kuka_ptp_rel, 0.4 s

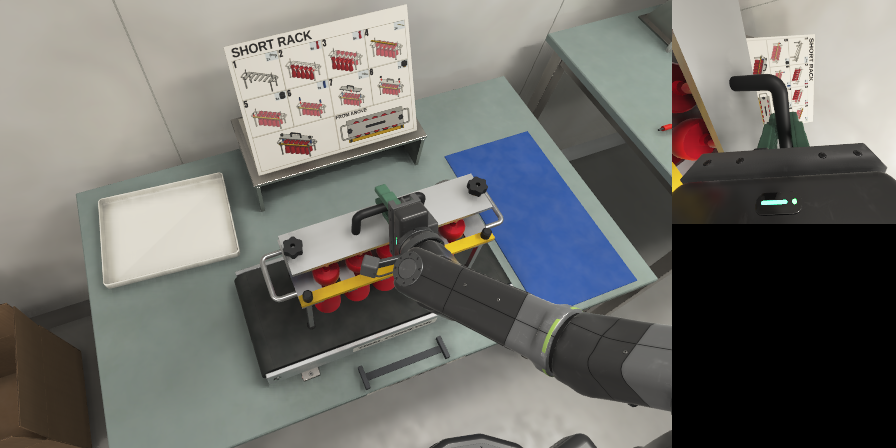R joints -13 25 98 59 -25 41, 654 21 381, 94 -16 -31, 31 -5 95, 16. Torso joints 467. Base. Camera 304 332 1082, 43 -26 -87, -51 -86 1

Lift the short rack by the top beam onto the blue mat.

PTP_REL {A1 0.38, A2 -0.14, A3 -0.01, A4 0.90, A5 0.09, A6 -1.03}
GRIP(0.0)
